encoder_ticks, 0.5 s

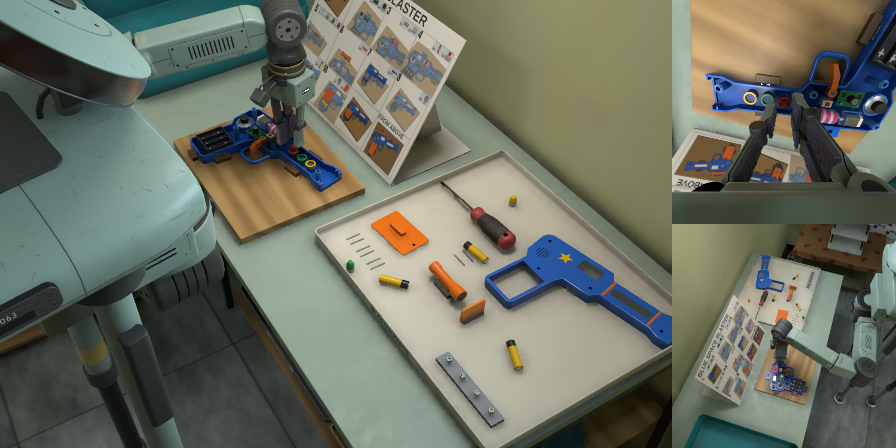R joints -90 102 78 111 75 97 146, 603 241 77, 0 1 -100, -18 98 1, 19. Torso joints 555. Base. Camera -41 -734 1004, 43 56 -71, 78 -62 -3
1027,3205,2938,3314,2903,3147,3708,19,555,0,0,2048

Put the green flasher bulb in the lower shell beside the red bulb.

1030,3217,2920,3312,2880,3161,3702,23,555,0,0,2048
